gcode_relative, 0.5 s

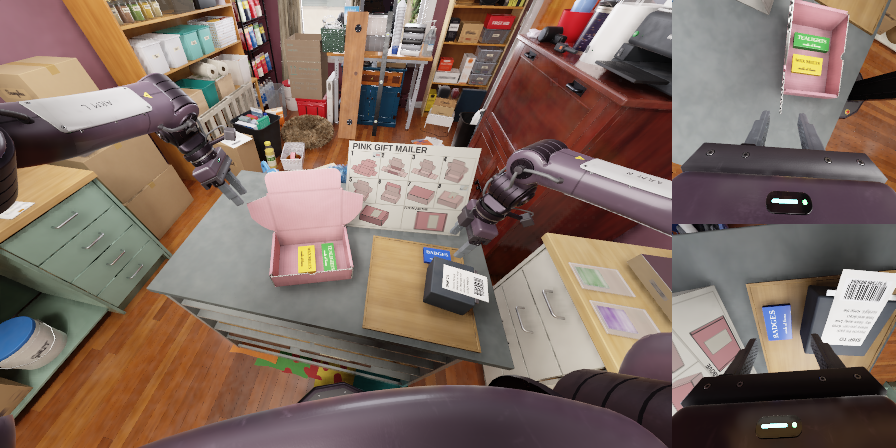R 466 -420 117, 6 16 -99, -94 34 0, 76. L 634 181 229, -10 -36 -93, -100 2 10, 40. Base. Head -9 49. Camera 134 -14 645, 65 -10 -75, -15 -99 0

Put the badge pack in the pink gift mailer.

T1 G91 G1 X5.3 Y-13.6 Z-14.8 A0.0 B0.0 C0.0 S71.0
